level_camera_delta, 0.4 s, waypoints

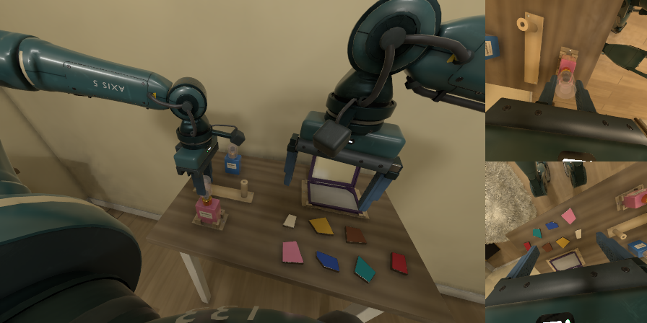R 138 213 205, 0 100 0, -88 0 47, 110. L -94 303 308, 0 100 0, -24 0 -97, 34. Base. Camera 1229, 0 60 80, 100 0 0

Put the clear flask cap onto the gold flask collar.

R500500500 L500515500500500500494 B500500500
